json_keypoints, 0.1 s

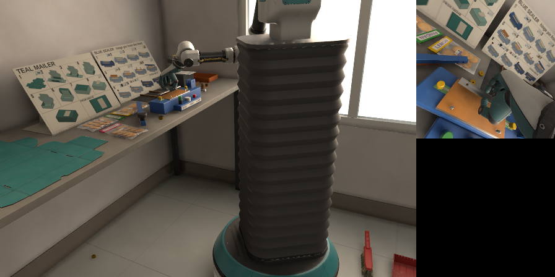R 421 -428 855, 2 3 -100, 80 -61 0, 6, tips 18 32 107, 18 60 109, 7 45 64, -10 42 57, -22 41 52. Base. Camera 395 1231 1277, -9 -92 -38, -99 11 -5
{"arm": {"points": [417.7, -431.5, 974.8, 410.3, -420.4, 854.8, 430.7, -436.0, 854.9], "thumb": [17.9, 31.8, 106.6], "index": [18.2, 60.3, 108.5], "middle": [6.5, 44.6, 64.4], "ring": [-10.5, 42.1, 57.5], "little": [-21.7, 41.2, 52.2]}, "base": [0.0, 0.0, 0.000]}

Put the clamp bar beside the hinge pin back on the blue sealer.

{"arm": {"points": [418.4, -429.5, 973.8, 413.2, -420.2, 853.9, 429.2, -432.3, 853.9], "thumb": [18.5, 34.6, 104.3], "index": [18.8, 55.4, 105.8], "middle": [6.5, 44.1, 64.7], "ring": [-10.7, 42.4, 57.2], "little": [-21.1, 40.4, 52.8]}}
